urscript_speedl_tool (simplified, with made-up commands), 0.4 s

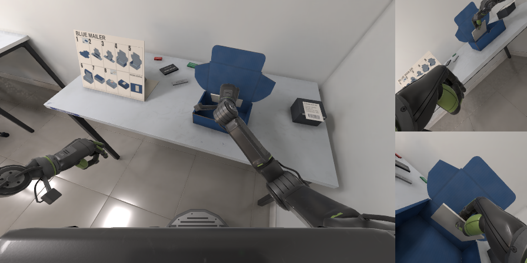R 128 490 533, 18 83 53, 12 -55 83, 0, tips 15 39 124, 20 54 126, 4 53 125, -13 51 122, -28 50 110. L -335 501 240, 18 94 30, -49 34 -80, 0, tips 21 -44 80, 17 -48 124, 6 -44 75, -10 -40 67, -22 -39 60. Base. Head 0 55. Camera 1418, 0 82 57, 100 0 0

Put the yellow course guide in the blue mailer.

right: speedl(in_tool([0.008, -0.013, 0.071, 0.18, 0.00, 0.11]), a=5)
right: rq_move(255)
right: set_thumb([0.000, 0.000, 0.000])
right: set_index([0.000, 0.000, 0.000])
right: set_middle([0.000, 0.000, 0.000])
right: set_ring([0.000, 0.000, 0.000])
right: set_little([0.000, 0.000, 0.000])
left: speedl(in_tool([0.000, 0.000, 0.000, 0.00, 0.00, 0.00]), a=5)
left: rq_move(255)
left: set_thumb([0.000, 0.000, 0.000])
left: set_index([0.000, 0.000, 0.000])
left: set_middle([0.000, 0.000, 0.000])
left: set_ring([0.000, 0.000, 0.000])
left: set_little([0.000, 0.000, 0.000])
set_base([0.000, 0.000, 0.000])
set_head([0.00, 0.00])
